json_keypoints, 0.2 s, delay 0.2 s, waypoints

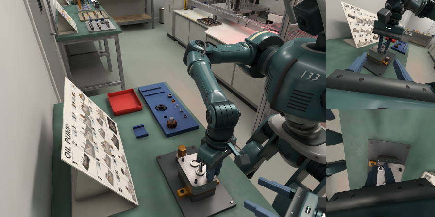R 441 102 101, 0 1 -100, 94 35 1, 20. L 395 219 138, 45 -88 -13, -89 -45 -1, 75. Base. Camera 725 446 631, -29 -76 -57, -93 37 -2
{"right": {"points": [440.9, 100.5, 221.3, 422.4, 95.2, 101.2, 459.9, 109.0, 101.4]}, "left": {"points": [340.9, 325.4, 154.1, 352.5, 198.0, 137.7, 437.2, 241.0, 138.2]}, "base": [0.0, 0.0, 0.000]}

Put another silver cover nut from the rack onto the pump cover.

{"right": {"points": [439.9, 97.1, 276.5, 421.5, 91.7, 156.3, 458.8, 105.8, 156.6]}, "left": {"points": [340.6, 324.5, 153.6, 353.1, 197.1, 137.5, 437.5, 240.7, 137.7]}, "base": [-0.2, -0.1, 0.000]}
